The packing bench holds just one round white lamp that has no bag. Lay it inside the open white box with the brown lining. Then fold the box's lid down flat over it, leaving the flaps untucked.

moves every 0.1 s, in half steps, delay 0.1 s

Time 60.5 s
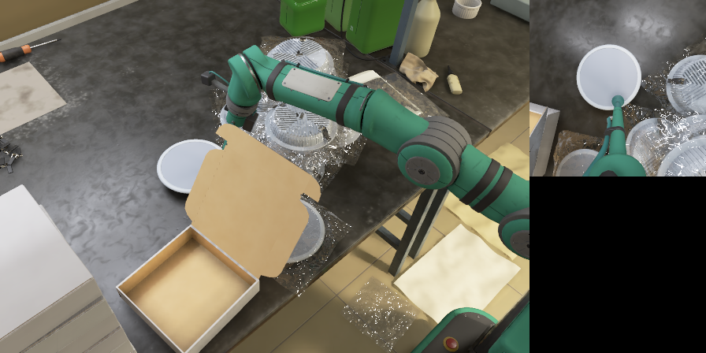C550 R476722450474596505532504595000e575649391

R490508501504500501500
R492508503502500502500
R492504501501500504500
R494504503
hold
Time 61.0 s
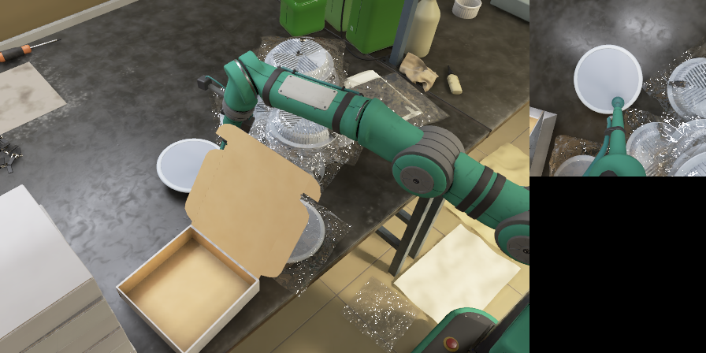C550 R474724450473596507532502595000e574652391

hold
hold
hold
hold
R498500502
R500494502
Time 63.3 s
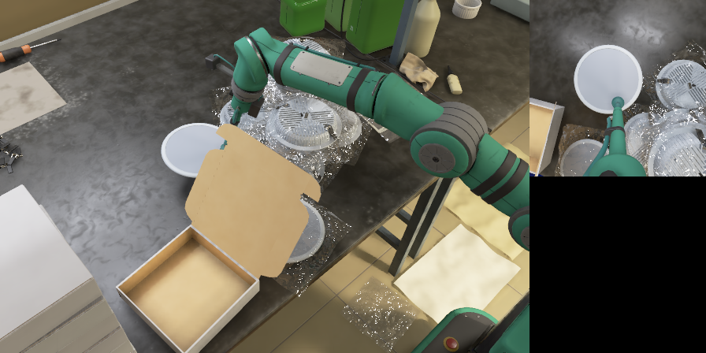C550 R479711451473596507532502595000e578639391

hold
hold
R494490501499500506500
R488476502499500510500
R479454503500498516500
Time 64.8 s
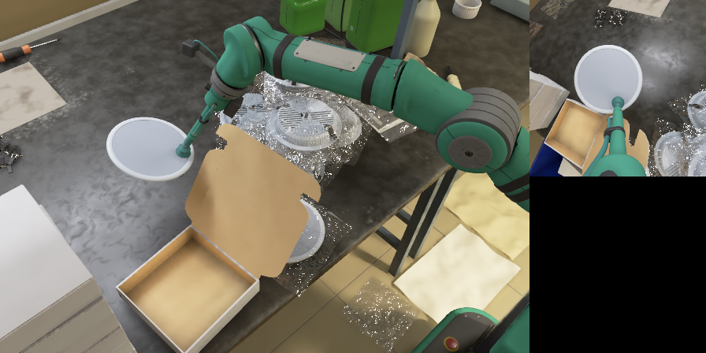C550 R458685420452588501517509598000e580619375

R516520397503494490500
R524526400504494488500
R531530403504494486500
R537536406502494486500
R542540411502494486500
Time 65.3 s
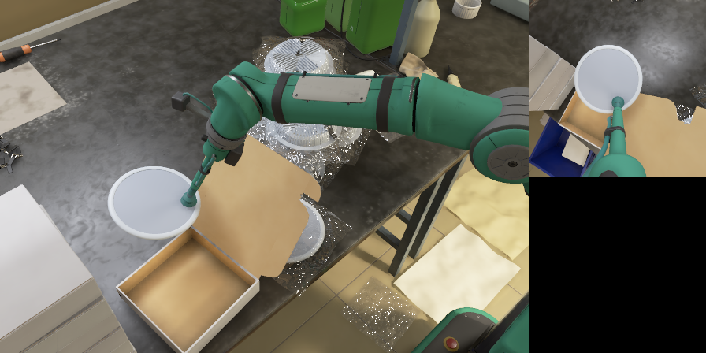C550 R465692395461592502513503599000e584609363

R546544415502494484500
R545546421502494484500
R543546435500496486500
R537540449499498490500
R527530467499498492500
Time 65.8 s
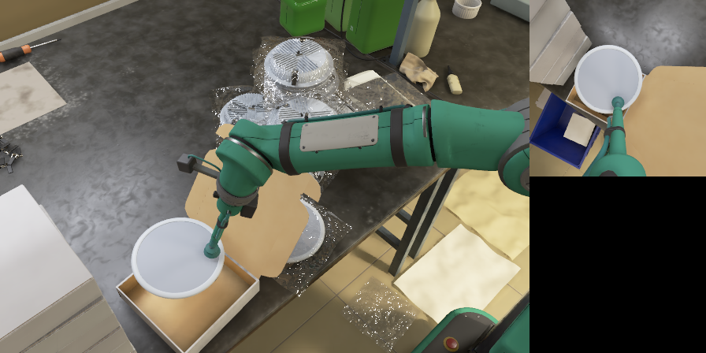C550 R477704374474596502509500600000e587603353

R515518482
R507510493
hold
hold
R498498500
hold
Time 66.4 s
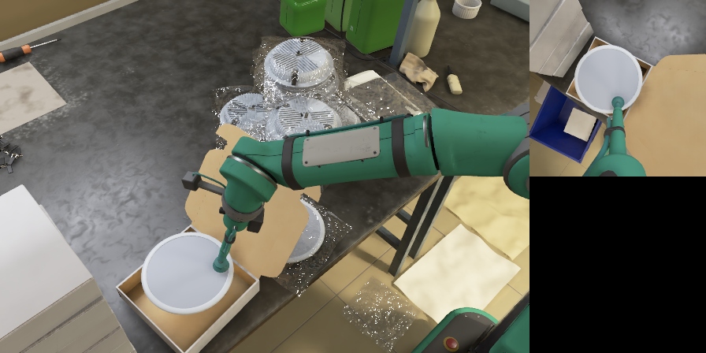C550 R480708371477597502508500600000e587602351

hold
R496510499500500500500
R494524499
R494542499498500500500
R494550499
R496548499
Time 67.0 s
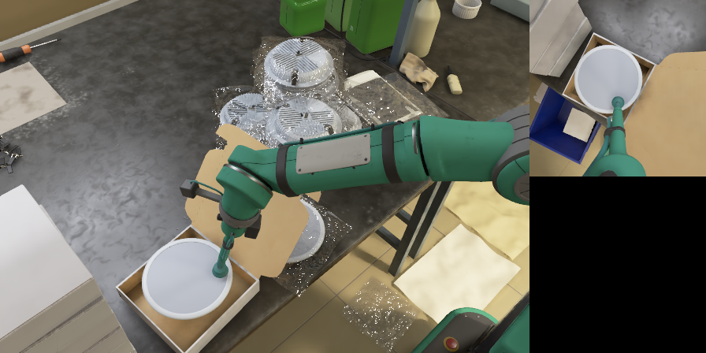C550 R480715370478598501508501600000e585605351

R498538500
R500528500
R500520500
R500508502
R503504505500500500500
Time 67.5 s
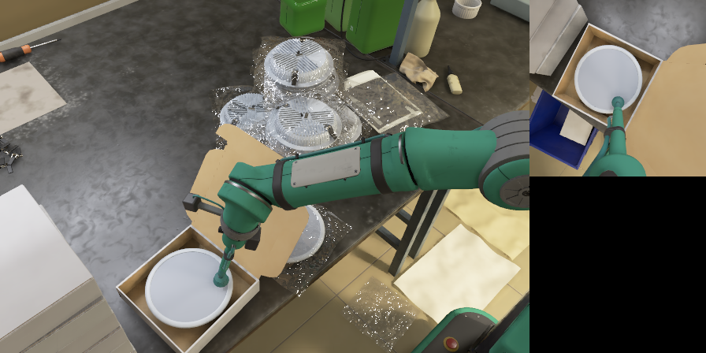C550 R480723370478597501508501600000e582608352

R507502509
R510502514
R509502511
R507502509
Re496492501
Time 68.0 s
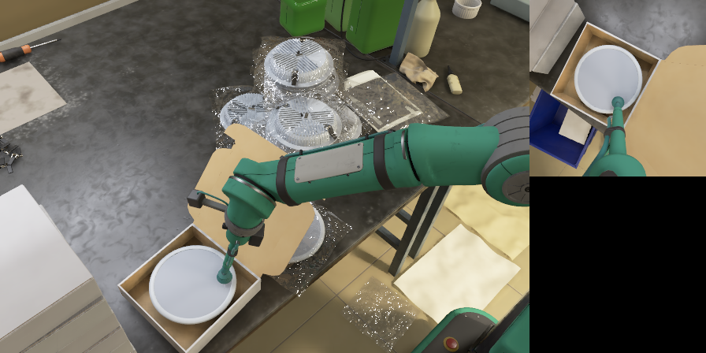C550 R482723373478598501508501600000e583608353

R500502502500500498530
hold
hold
hold
hold
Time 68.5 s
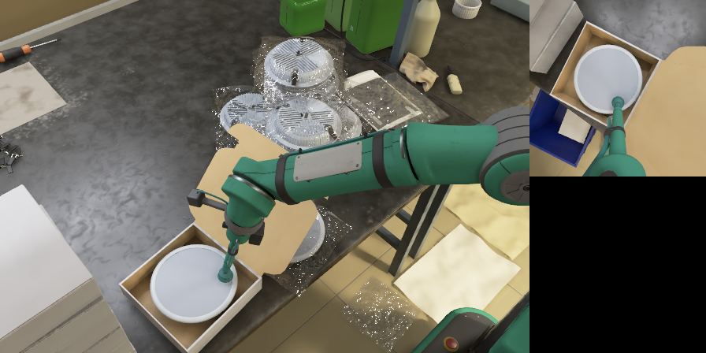C550 R482723373479598501508501600040e583608353

hold
hold
hold
R500486498
R500472498
R498446500500500502500
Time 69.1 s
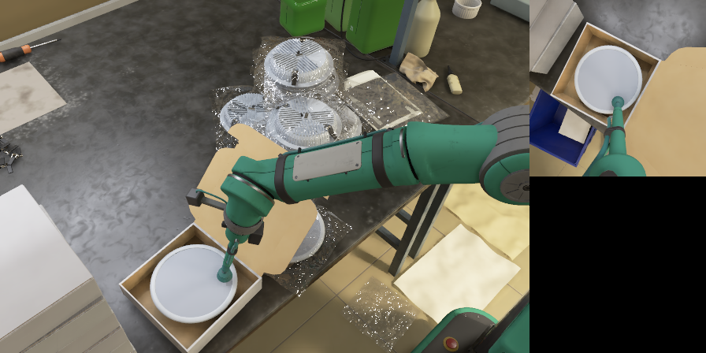C550 R481722373479598501508501600040e583607353

R498424500499500504500
R499404504495500509500
R505400511490500513500
R513396520486498516500
R520400529485498518500
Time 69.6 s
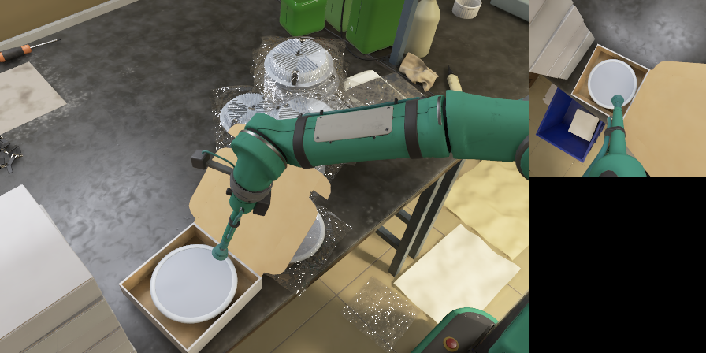C550 R482699375471596496507506600040e591599353

R527406540485498520500
R536414547483498520500
R545424557483498520500
R550434563485498518500
R553446568485498518500
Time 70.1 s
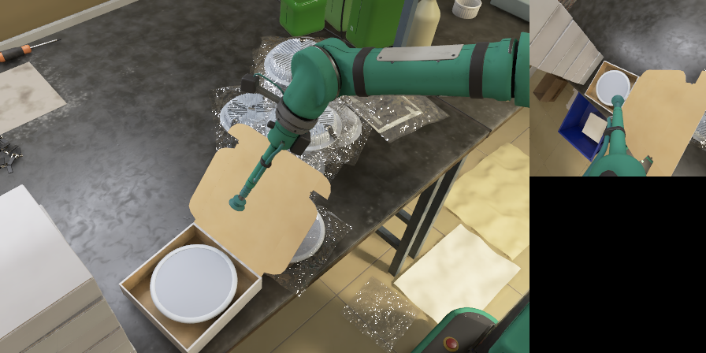C550 R491676387453587482503522598040e609588358

R557456572485498520500
R562466577485498520500
R564476577485498520500
R562488579485498520500
R562500579485498518500e519508551
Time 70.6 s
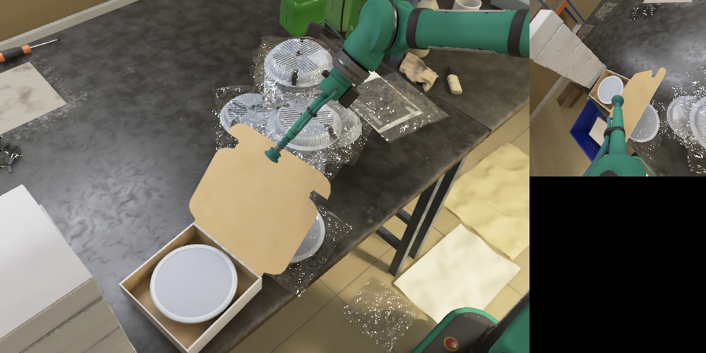C550 R509666411437571469495536593040e623585369

R560516579486498516500
R555532574488498516500
R535558553492498511500
R510578528497500506500
R477582491
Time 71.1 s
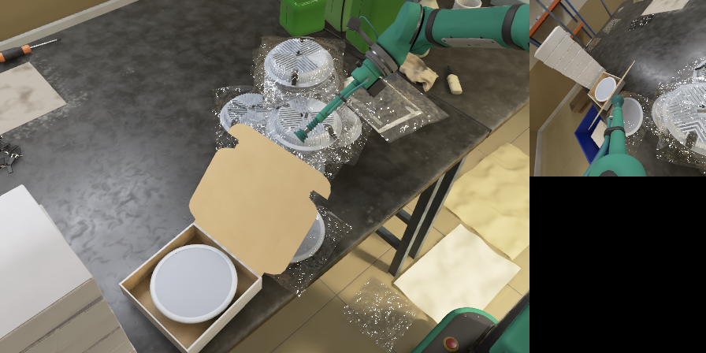C550 R520679427429560462489544589040e623592384

R457574462
R449558447
R452546449
R465528463
R479516475
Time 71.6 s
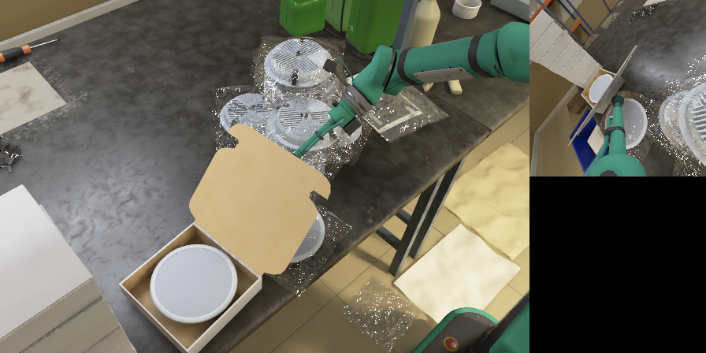C550 R509693417429560462489544589040e617596384

R492506487
hold
hold
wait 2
R502496498
hold
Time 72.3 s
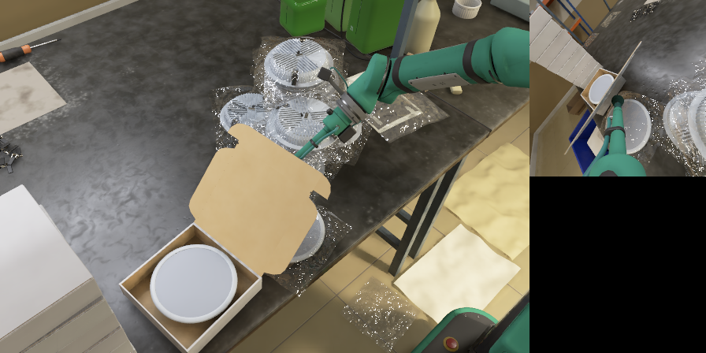C550 R507695415429560463489543589040e615596383

hold
hold
R495492491
R488482484
R476468470
R465456459
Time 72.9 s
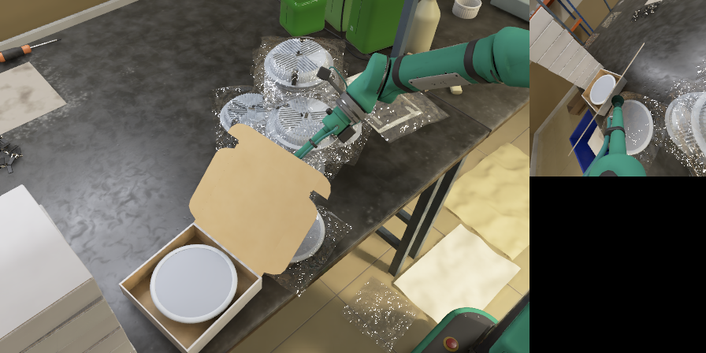C550 R506693413429560463489543589040e615596381

R453446445
R446442438502500498500
R439450429504502499500
R436460425506502501500
R432476422506502501500
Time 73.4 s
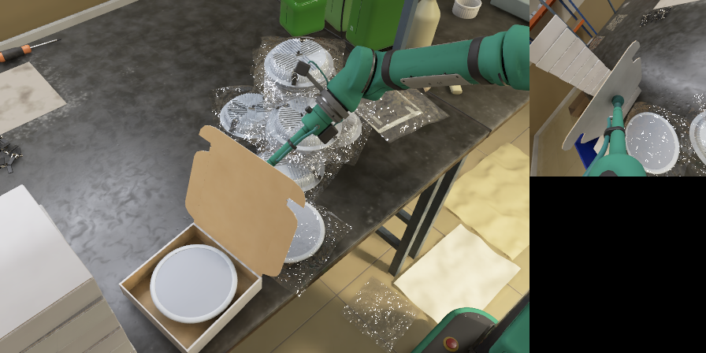C550 R493680399429561464490542590040e614590371

R430488422506502499500
R430504420506504499500
R432516422506504501500
R436532425506502501500
R439546429508502501500
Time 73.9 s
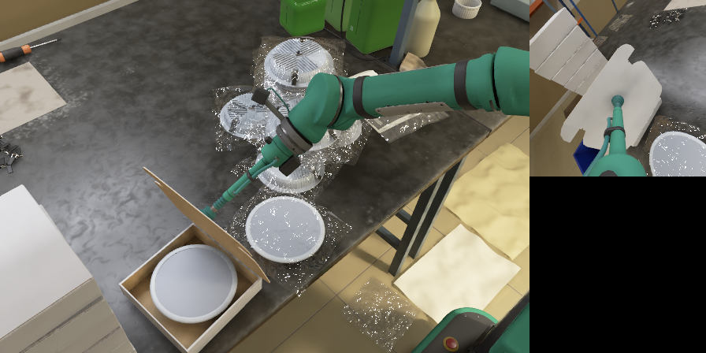C550 R474679377429564469493537593040e607591361

R442556436508504501500
R450568441506504499500
R457580448506504499500
R464584457506504501500
R474578468506502503500
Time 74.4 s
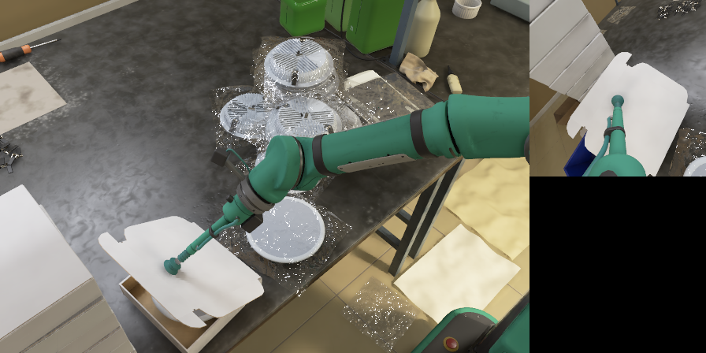C550 R459696360430567475496531595040e593599355

R482570481504502501500
R491556489
R495540493502500502500
R499528496502500502500
R498518498
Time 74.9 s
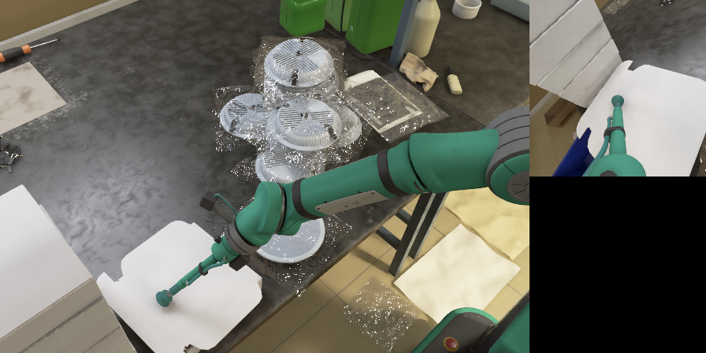C550 R454715355429567478496527596040e585609353

R500508498
R502502500
hold
hold
R504488501
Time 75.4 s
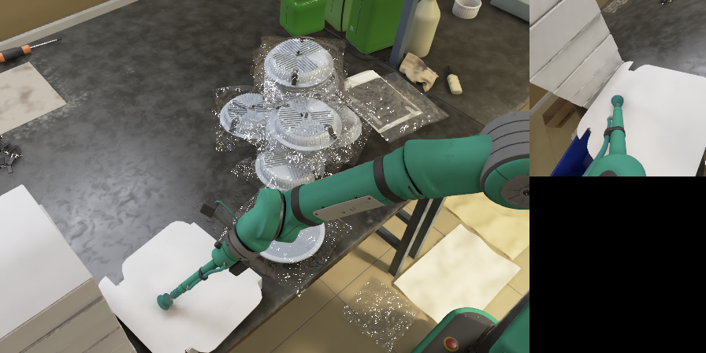C550 R454717355429567478497527596040e584610353

R506472501
R516446504
R529426508
R545412512
R554412515
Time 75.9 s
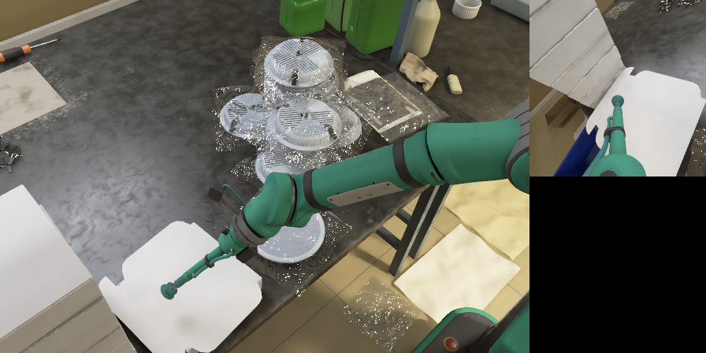C550 R460702356428567479497527596040e593600353

R556418516
R551430513
R539452511
R525472507
R510486503
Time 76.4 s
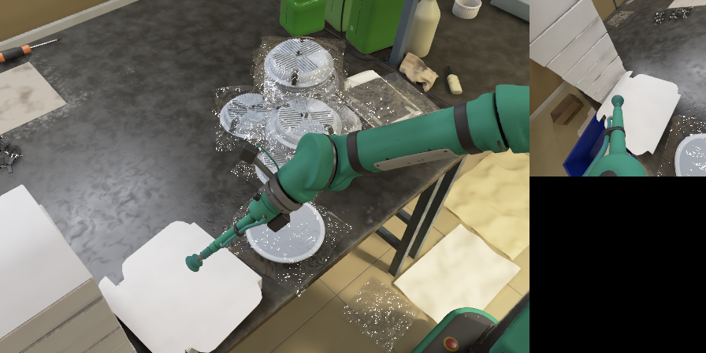C550 R471687360428567479497527596040e606590352

R502494500
hold
hold
hold
hold
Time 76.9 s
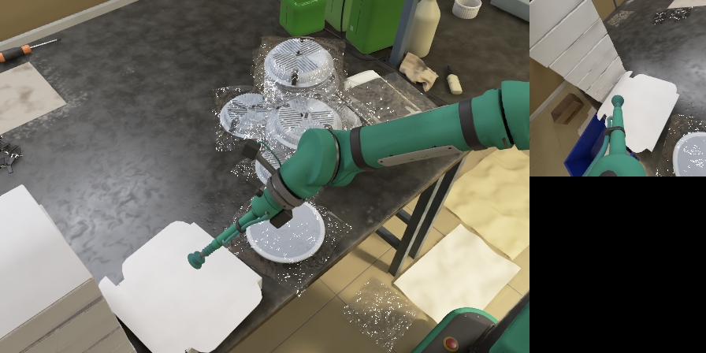C550 R472686360429567479497527596040e607589352

hold
hold
hold
hold
hold
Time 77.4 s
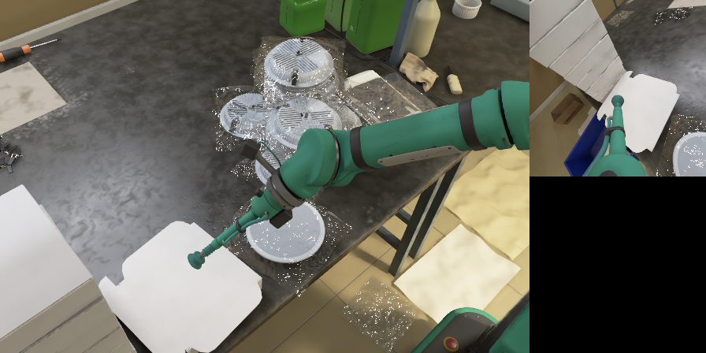C550 R471686360429567479497527596040e607589352

done
